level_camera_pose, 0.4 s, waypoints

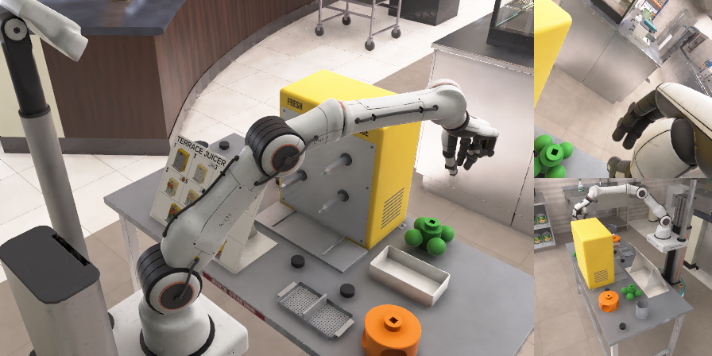R 498 776 1204, 10 99 4, 75 -10 66, 23, tips 22 45 175, 33 90 177, 9 89 176, -14 58 91, -30 56 83. Base. Camera 1135, -1 56 83, 100 1 0
R625694551510599504575490566023t500500500i500500500m500500500r500500500l500500500 B500500500

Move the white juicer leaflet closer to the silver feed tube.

R598668554510600499577493563032t499495502i500503501m500504501r500499503l500500502
